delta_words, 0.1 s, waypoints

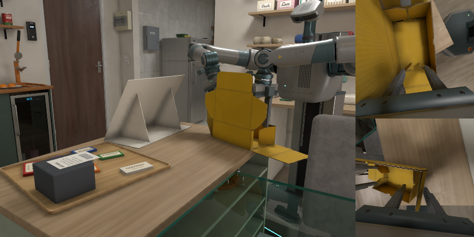R 204 242 1253, 20 93 -32, -51 38 77, 61. L 322 258 1068, -2 100 2, 83 1 56, 66. Base. Camera 345, 0 21 98, 100 0 0

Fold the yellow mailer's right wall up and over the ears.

R left 30 up 40 away 60 tipnear 2 tipright 2 close 1 L down 8 tipaway 0 open 1 B500500500
